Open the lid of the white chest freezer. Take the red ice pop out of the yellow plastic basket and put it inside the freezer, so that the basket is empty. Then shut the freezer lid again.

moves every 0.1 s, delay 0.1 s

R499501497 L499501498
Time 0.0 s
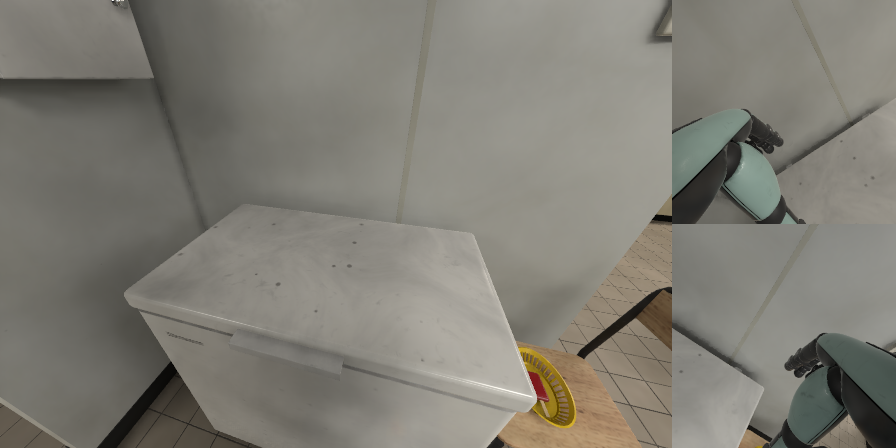C532 R560464331500600500526500596096t515488623i521606624m504606625r487607622e575476254 L467457343500600500474500403096t515512623i521394624m504394625r487393622e428477287

Rm500498500
Ri498500500m500481499r500489501
Ri496500500m500456485r500458494 L500500497
Ri495500500m502445462r502437467
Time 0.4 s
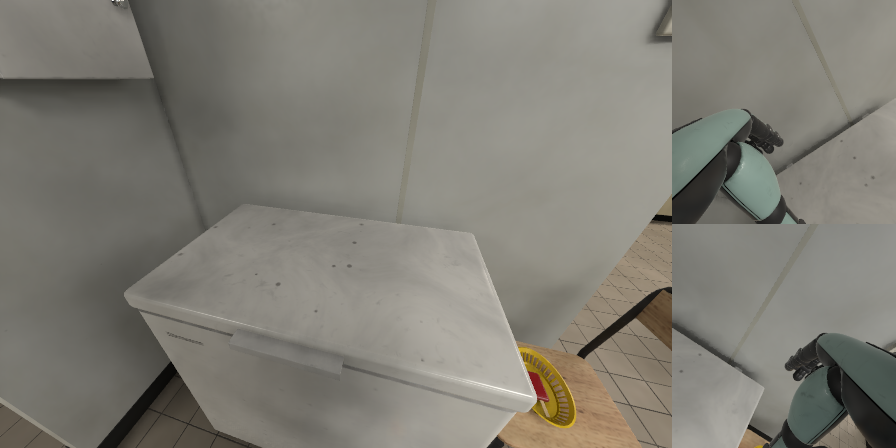C532 R560464331500600500526500596096t515488623i520606624m504593625r487599622e575476254 L466458343500600500474500403096t515512623i521394624m504394625r487393622e427477287

Rm502460457r503450448
Ri498500500m502483470r502479458
Rr501497480
Rm500499494r500499493
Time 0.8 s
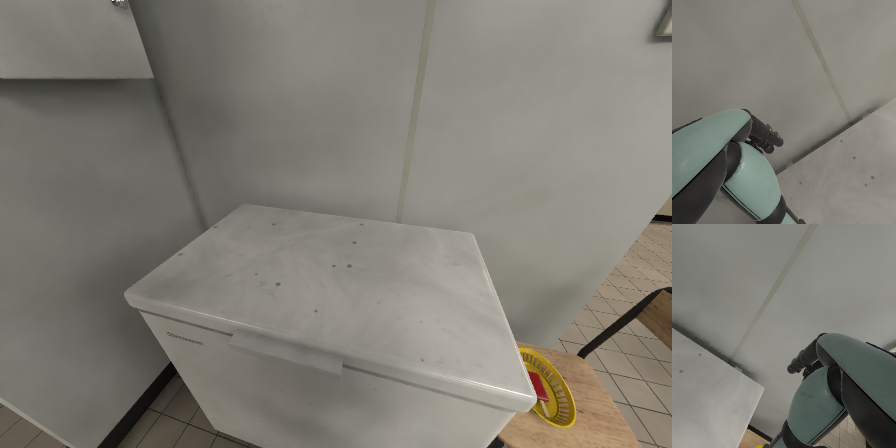C532 R560464331500600500526500596071t515488623i516605624m506544580r490540572e575476254 L467457343500600500474500403096t515512623i521394624m504394625r487393622e428477287

Ri499500500m500500495r500500495
R505506497501501500500t500503501i500496501 L500507498502501499500t500497501i500503501m500504500r500504500
R512515496502504501500t500507501i500493501 L499518497504503497500t500493501i500507501m500507500r500507500e475516513
R518522496502506502500t500510501i500491501 L498527497506505496500t500490501i500510501m500510500r500510500e462523513
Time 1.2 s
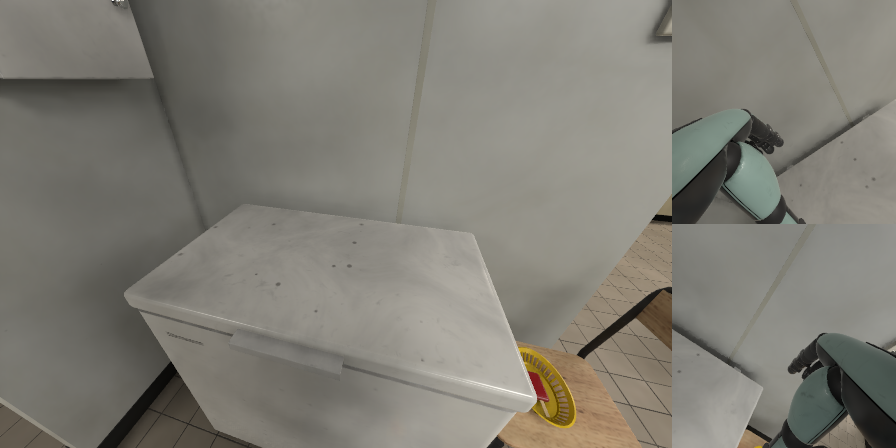C532 R562466331500600501528499596069t515489623i515602625m506543574r490540567e577476254 L467460343501600502473502404096t515511624i521396625m504396625r488396622e425478288

R520526495503507502500t500511500i500490500 L498533497507506495500t500489500i500510500m500510500r500510500e460529514
R522527494503507502500t500510500i500490500 L498537497507506495500t500490500i500510500m500511500r500511500e461534515
R526532492503508502500t500505500i500494500 L498542496508507494500t500490500i500510500m500511500r500511500e460539514
R530537491504510502500t500505500i500495500 L498549496509509493500t500490500i500510500m500511500r500511500e457546510
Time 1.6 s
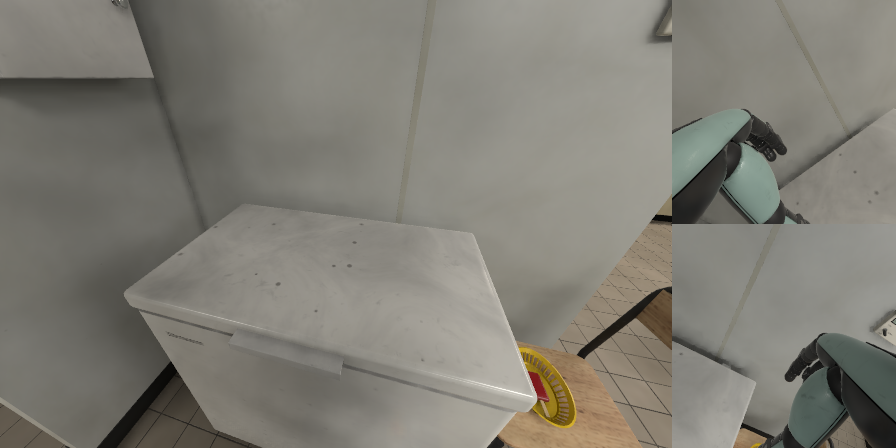C532 R571477329498600505538496592049t515503624i515589625m506543574r490540566e595482250 L466475343508599513466515407072t515497624i521410626m504410625r488409622e405490291

R533540490504511503500t500505500i500495500r500500499 L498553497510510492500t500494500i500504500m500505500r500505500e459553509
R534540491504511503500t500512500i500489500m500500498r500500497 L498553498511510492500t500496500i500504500m500505500r500504500
R534540492504511503500t500501500i500499500m501500500r501500500 L498552498511509492500t500498500m500501500
R534542492504511503500t500499500i500503500m500500501r500500501 L498552497510510492500t500488499i500508499m500504499r500502500
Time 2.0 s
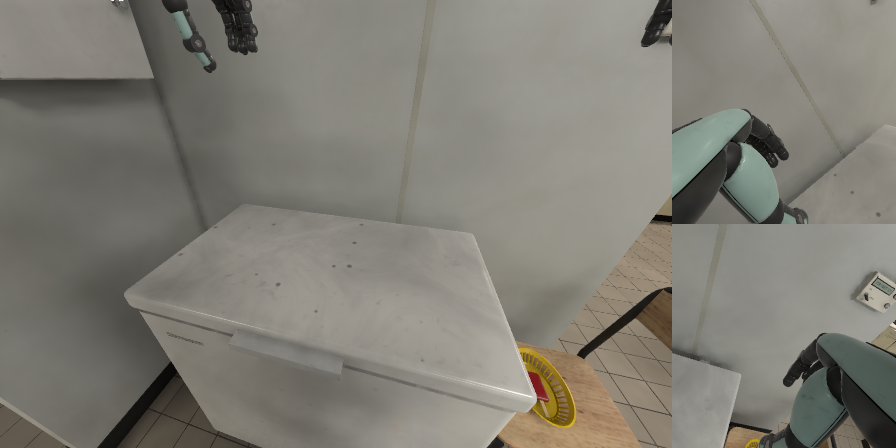C532 R586495326496599513553492584036t515511624i515581625m506543573r490540565e614493242 L466498343521594527456534417056t515489624i521418626m504418625r488417622e385511292

R534541492504511502500m500500501 L497553497510510492500t500498500i500501500m500501500
R533541492504511502500 L495554497511509493500t500493500i500504500m500503500
R532541492504511503500t500499500 L495554496511509492500t500504500i500497500m500500501
R532542491504511503500 L498553495511509492500i500498500
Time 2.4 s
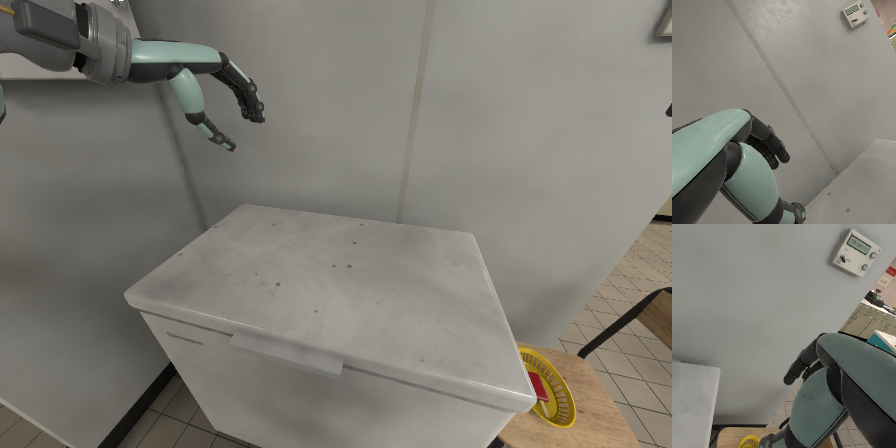C532 R600514324495598520567489574041t515508624i515586625m506543574r490540566e627506234 L465521343536585538450552431046t515482624i521422625m504421625r488419622e370533282

R533542491504511502500 L499552493511509492500m500499500
R533541492504511502500e513525487 L497552492511508491500
R529539493503510502500e504512496 L495547491510506491500e491519471
R522533494503508502500e507519494 L495540491508505492500
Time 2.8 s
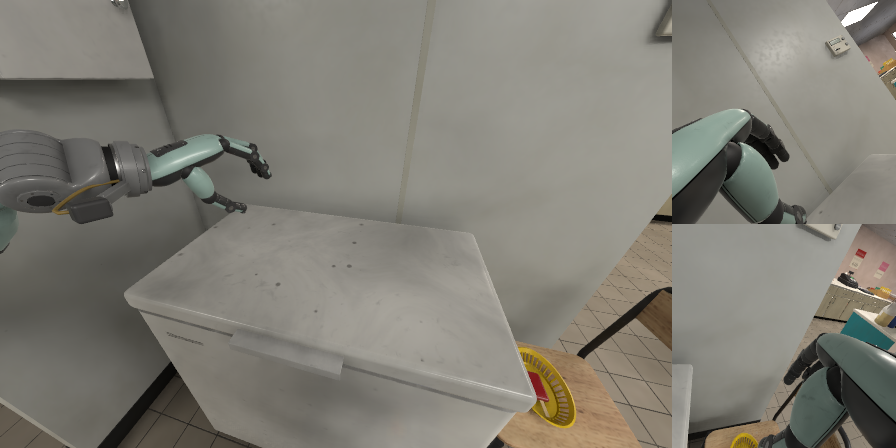C532 R615533321495596527579487560042t515507624i515586625m506543574r490540566e635519224 L465544341550573546450568447051t515486624i521420625m504420625r488419622e361547263

R519529495504507502500e506520497 L495534492508505492500
R517528496503507502500 L494532491506504493500
R513524497502506501500 L493527490505503495500
R511521497502505501500 L493524491505502495500
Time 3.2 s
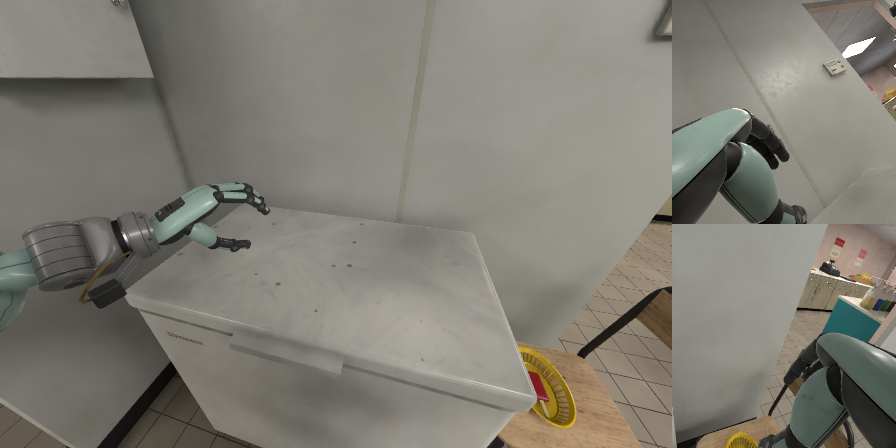C532 R623545320496595532585487551042t515507624i515586625m506543574r490540566e638527218 L463559337561562550455579458052t515486624i521420625m504420625r488419622e359554251

R510520496502505501500 L494523491505502495500
R510520496502505501500 L495522491505503495500
R509518497502505501500 L495520492504502496500
R508516498501504501500 L496517492503502496500
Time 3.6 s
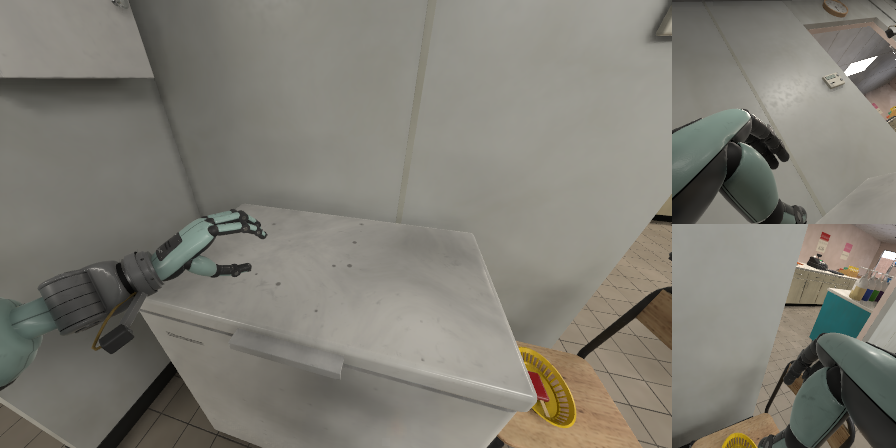C532 R628554319497594535589487544042t515507624i515586625m506543574r490540566e640532215 L462569334567553552460585466052t515486624i521420625m504420625r488419622e360567244

R507516498501503501500 L496517491503502496500
R507516498502503501500 L495517491503502496500e501504503
R507516498502504500500 L496515490503502496500e496485511
R509519498502505500500 L495518490504501495500e493472519
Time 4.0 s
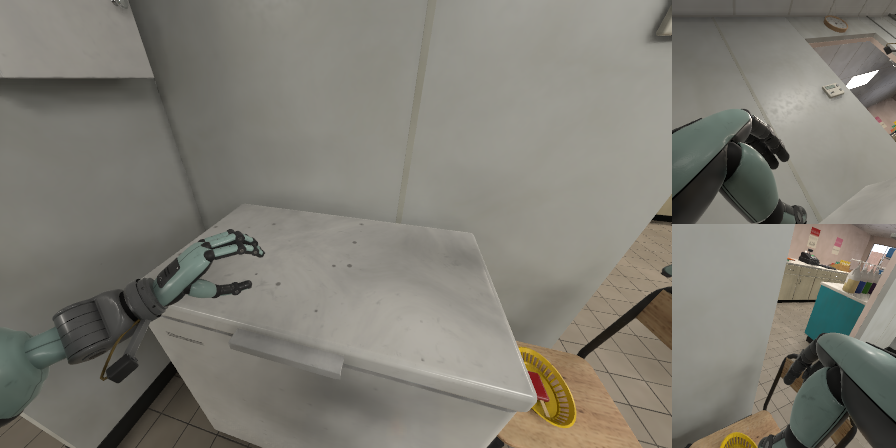C532 R631562319497593537591487539042t515507624i515586625m506543574r490540566e640535213 L461577331571546553464589471052t515486624i521420625m504420625r488419622e362574239

R512526497502506501500 L492525489506501494500e493466530
R513531497502507502500 L490530487506501493500e496464543
R513534498503507502500 L491533485506501491500e501468557
R512536498503507502500 L492533482507501491500
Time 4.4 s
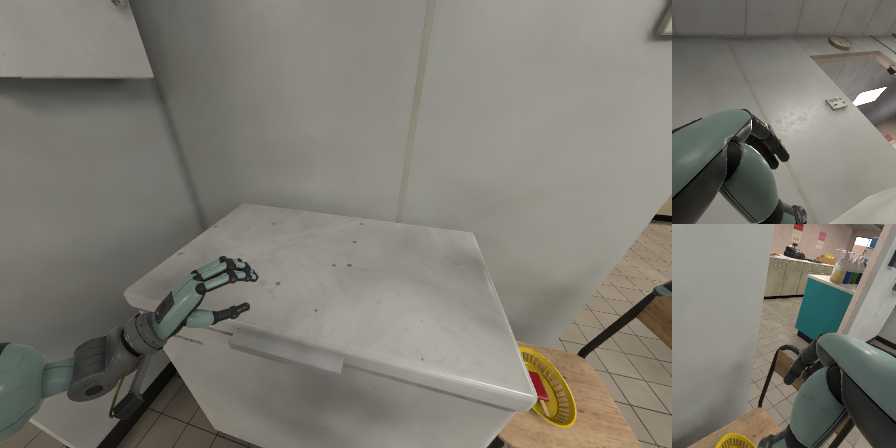C532 R636574319499592540595488530042t515507624i515586625m506543574r490540566e641539212 L459588327576534555473594479052t515486624i521420625m504420625r488419622e359560245

R511538498503508502500 L492535480508502491500
R511542499504509502500 L492539478508503490500
R511545501504509501500 L492543476508503488500
R510547501503509501500 L495543478508503488500
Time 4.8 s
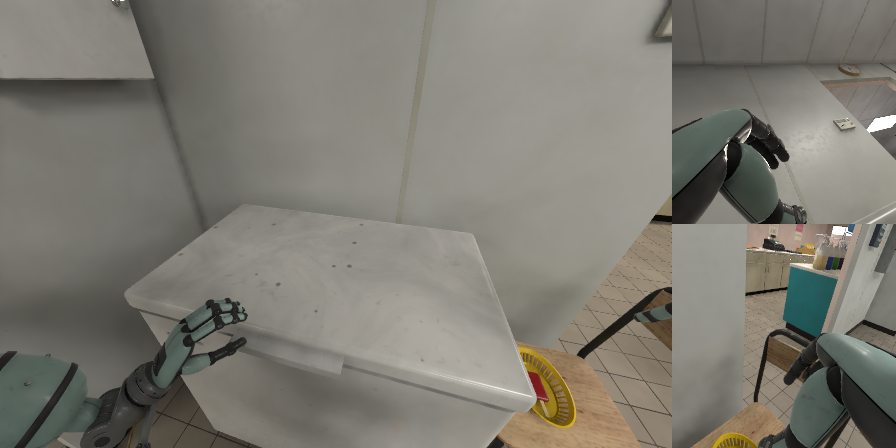C532 R642592319502590544598490517042t515507624i515586625m506543574r490540566e641543212 L454604318581516556487599490052t515486624i521420625m504420625r488419622e364555271

R507547500504509502500e499505526 L499541482508503489500e541548548
R506548500504509502500 L506535488507502490500e534548527
R505549501504509502500 L515524498505502493500e526539515
R503552502504509502500 L522515507503501497500e520526510
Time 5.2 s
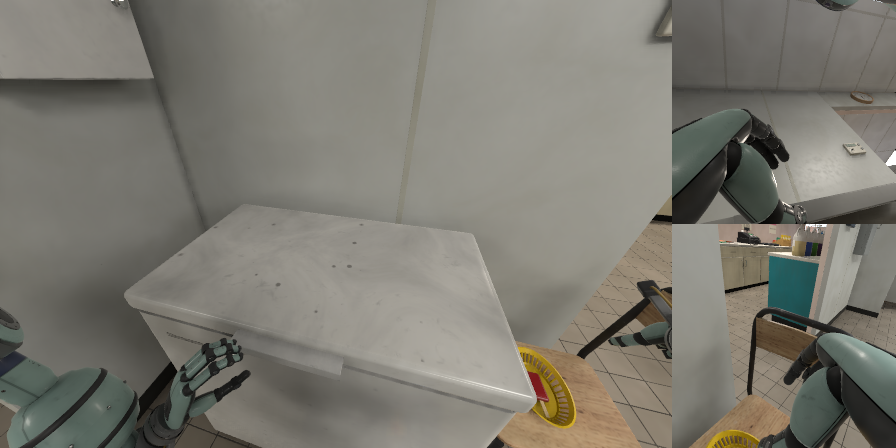C532 R645614320506587549600492503042t515507624i515586625m506543574r490540566e641547218 L455620312583497555503600501052t515486624i521420625m504420625r488419622e379573291

R503554503504509502500 L523508512e514517507
R503554502504510502500 L521505514e511513505
R502554501503510502500 L519504513e509512503
R502552501503509502500 L515502509e508510502
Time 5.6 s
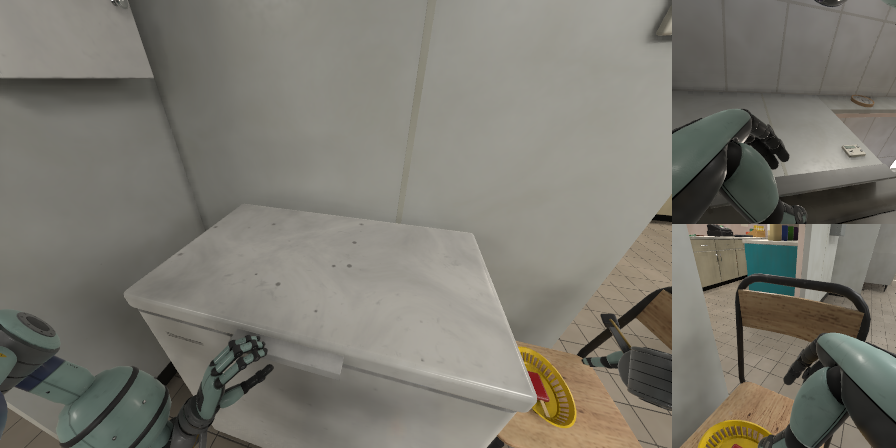C532 R647637322510585552599495488042t515507624i515586625m506543574r490540566e639554230 L464624318584494554505600503052t515486624i521420625m504420625r488419622e384581293

R503551500504509502500 L508500504
R504547499504509502500
R504538500503507501500
R502526501502505501500
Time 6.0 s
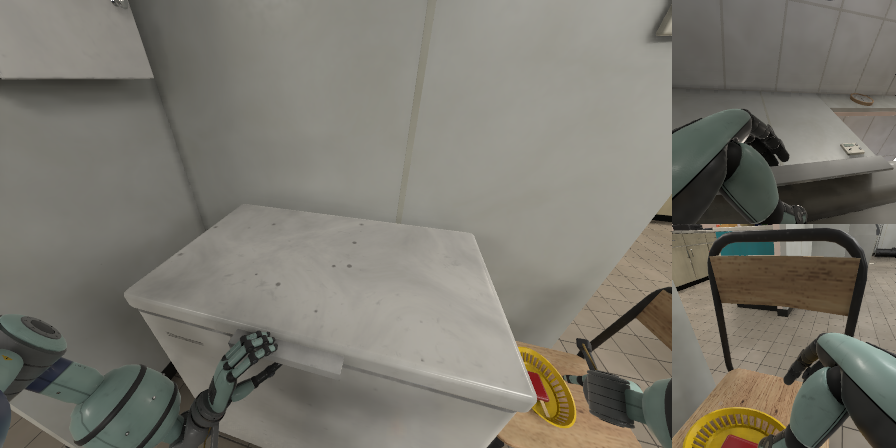C532 R649659323515582555597499475042t515507624i515586625m506543574r490540566e634565241 L468624320584495555505600503052t515486624i521420625m504420625r488419622e386584293

R500511500
hold
R500498499
hold
hold
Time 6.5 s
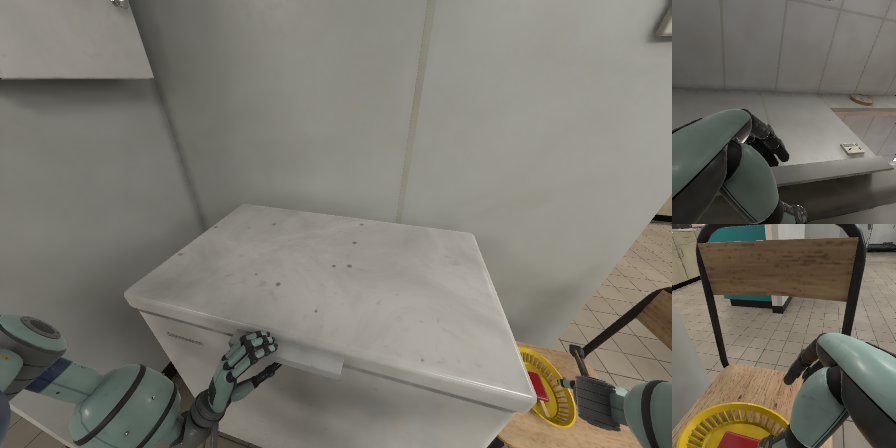C532 R649664324516582556596500472042t515507624i515586625m506543574r490540566e632570244 L468624320584495555505600503052t515486624i521420625m504420625r488419622e386583293

hold
R500498498 L500499498
L500499497
R500498498
hold
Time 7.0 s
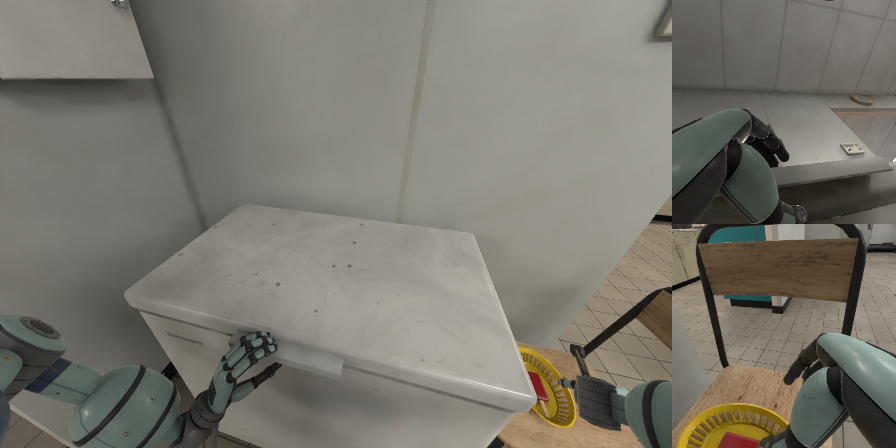C532 R649664323516582556596500472042t515507624i515586625m506543574r490540566e632570244 L468624319584495554505600503052t515486624i521420625m504420625r488419622e385583293

hold
L500499499t500499500i500501500m500501500r500501500
L500498499t500495500i500505500m500505500r500505500e500502499
L500497499t500492500i500508500m500508500r500508500e499503497
R499499498 L499497498499500500500t500490500i500510500m500510500r500510500e499502497
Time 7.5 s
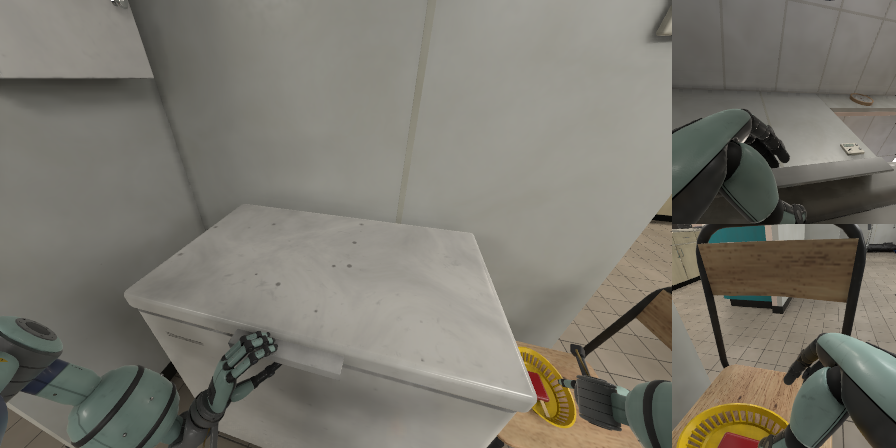C532 R649664323516582556596500472042t515507624i515586625m506543574r490540566e632569244 L468624320584495555504600503046t515484624i521423625m504423625r488422622e385583292

L500497498t500490500i500510500m500510500r500510500
L500498499t500490500i500511500m500511500r500511500
L500497499t500491500i500511500m500511500r500511500
L499495499499500500500t500491500i500505500m500505500r500505500
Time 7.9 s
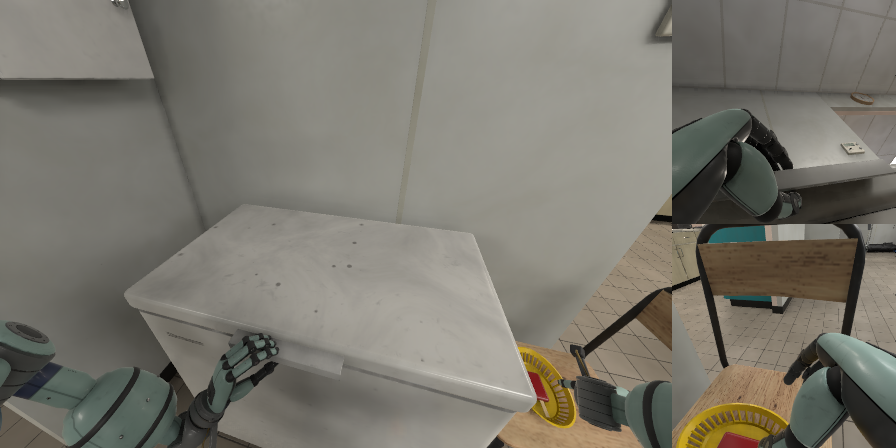C532 R649664323516582556596500472042t515507624i515586625m506543574r490540566e632570244 L468623319584495555505600502021t515472624i521436626m504436626r488435622e384583291

L500485499497500500500t500496499i500503499m500502499
L501473500495500501500t502479492i499509496m500504497r500503499
L501457503494500501500t505464485i499516493m500508496r500505498
L501446505492500500500t506454482i499516493m500508496r500504499
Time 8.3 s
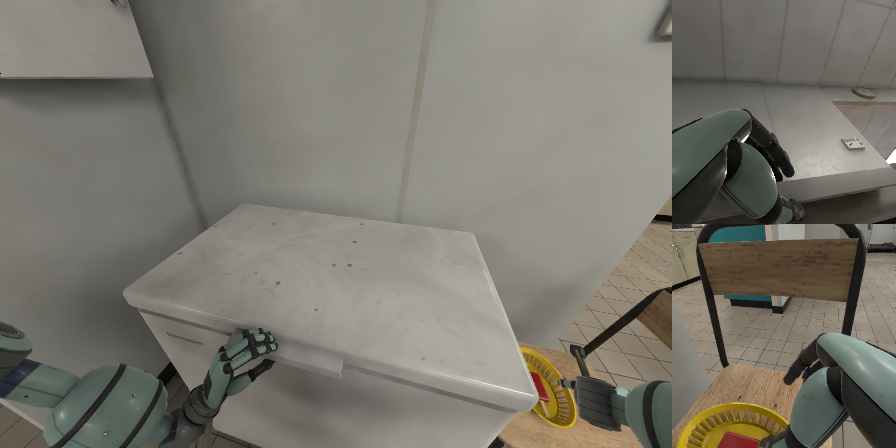C532 R649664323516582555596500472042t515507624i515586625m506543574r490540566e632569243 L468616319584500555502600495024t513481625i520445623m504441624r488440621e380579288

L502438506491500500500t506456482
L502442507490500502500t506464485i500517492m501506497r500503499
L502442510490501501500r501504499
L503444512490501502500t506464485
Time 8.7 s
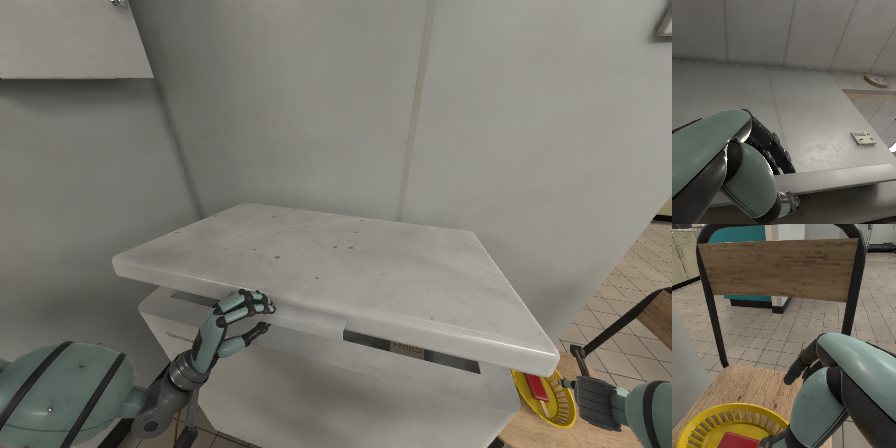C532 R649664323516582555596500472042t515507624i515586625m506543574r490540566e632569243 L469592324583509555501598482014t513473624i525445623m504443623r488443620e369564279

L504443514490500502500m500505498r500502500
L505443516490500502500t507464485i492514493
L505445518490500502500t507465486m500503499
L505447521490500502500t508467487
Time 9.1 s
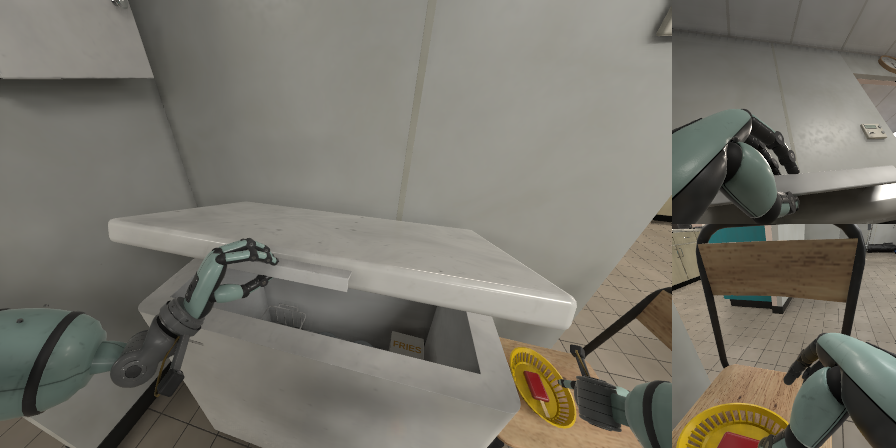C532 R649664323516582555596500472042t515507624i515586625m506543574r490540566e632570244 L471570332583519553499595468013t512472624i524445623m505444623r488443620e363553269

L506449524489500502500m500505498r500503499
L507450526489499501500t509468488
L506453527490499501500
L506457527491499502500
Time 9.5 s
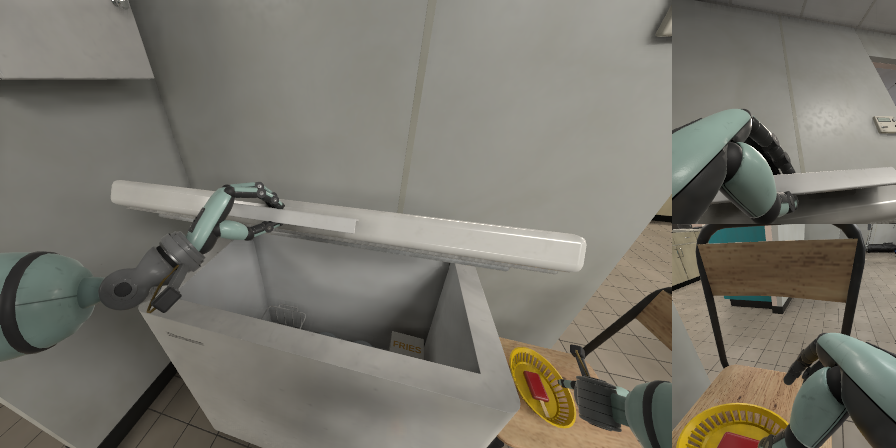C532 R649664323516582556596500472042t515507624i515586625m506543574r490540566e632570244 L474550343582528550498589454012t512472623i521445623m505444623r488443620e362549267

L505470521493499501500
L502483511496500500500
Re496504508 L500491506497500501500e507496516
L500491506t510470488i499516492
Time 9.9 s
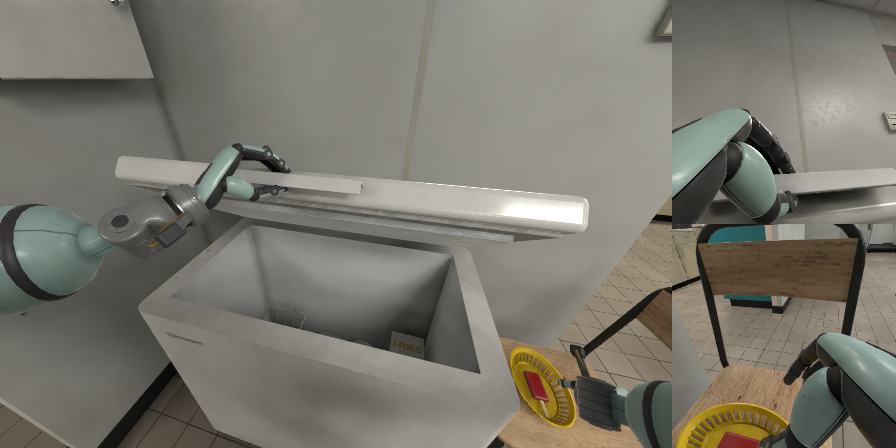C532 R649664323516582555596500472042t515507624i515586625m506543574r490540566e632569244 L476539351582533547496585447012t512471623i521445623m505444623r488443620e364548273

L501490507497499501500
L501490506
L500492505497500500500t509469488i497517491m500505497
L501491505497500500500
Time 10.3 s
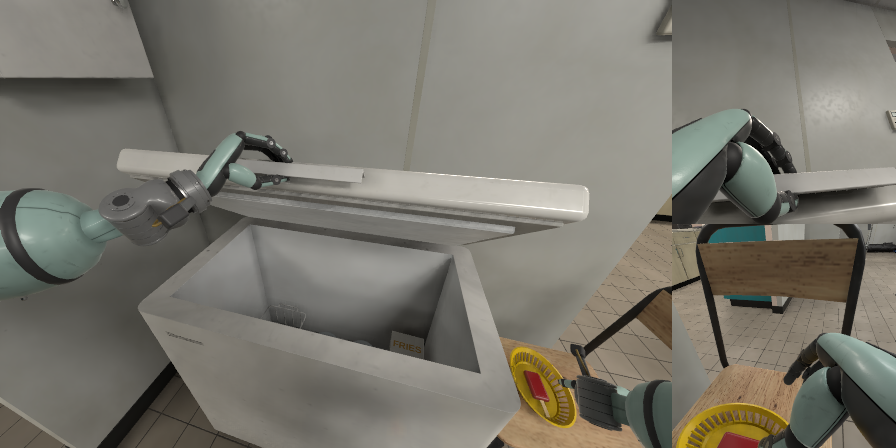C532 R649664323516582556596500472042t515507624i515586625m506543574r490540566e632569244 L477536354581535547496583445012t513471623i523445623m505444623r488443620e365546275

L502491505497500501500e508491515
Re495503509 L502491504497500501500t510469488i494518491r500502500e508485515
L502491504497500500500e508481513
L502489506497500501500e510476514
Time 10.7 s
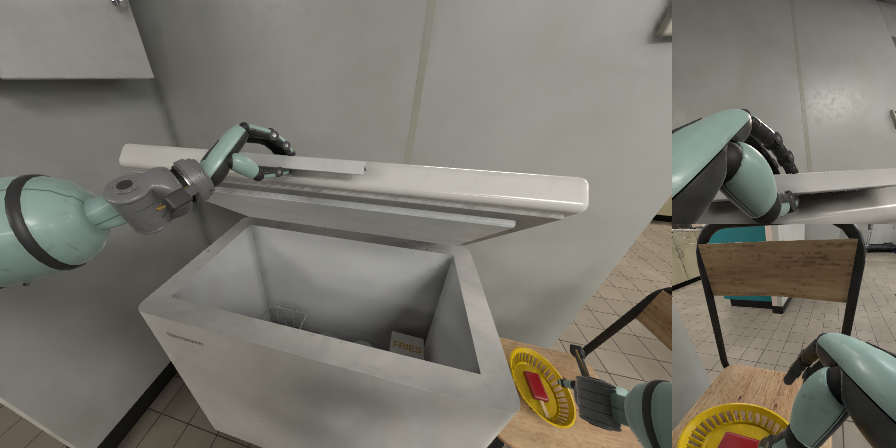C532 R649664323516582556596500472042t515507624i515586625m506543574r490540566e632569244 L478533357581536547496582443012t513471623i523446623m504444622r488444620e367544277

L502486510496500501500t511468487i499517491e511469514
L502484511496500501500e512466513
L501485511496500501500e513466512
L501485511495500501500t511466487i503516493m500505498e515466512
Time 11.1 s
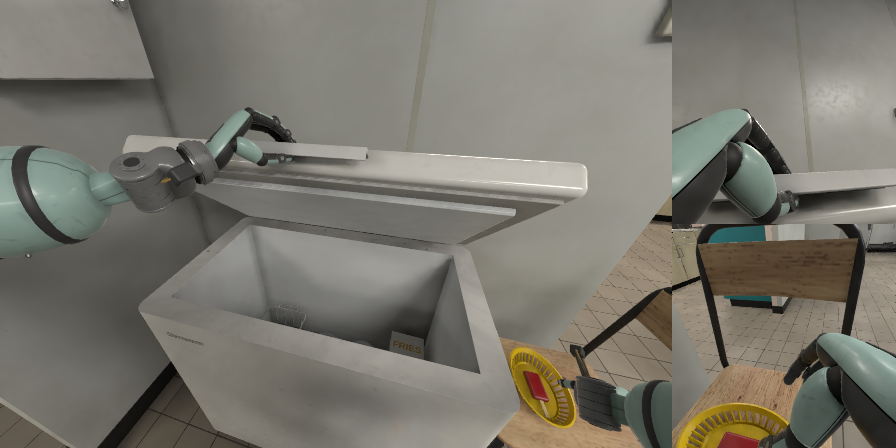C532 R649664323516582556596500472042t515507624i515586625m506543574r490540566e632569244 L479528361581539545495580440011t513471623i517446622m504444622r488444620e368534279

L501484512495499501500t511466486i503516492e516467512
L502481516494499501500e521462513
L506474527492499501500t511467487e532449516
L509467538490498502500e542443520
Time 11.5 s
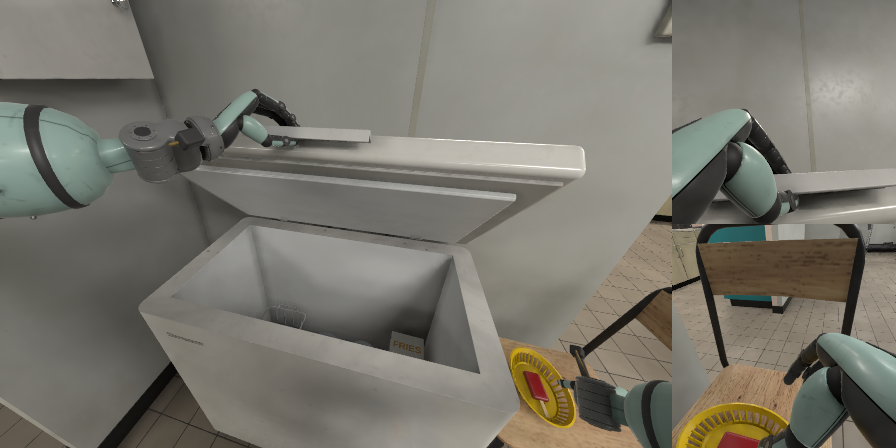C532 R649664323516582556596500472042t515507624i515586625m506543574r490540566e632569244 L481522368580543542494575435011t513471623i517446622m504444622r488444620e373522281

L511464543489498502500e548448523
L511466544488499502500t510468488e550459526
L511468544489499502500e551472529
L511471543489498502500e551485534
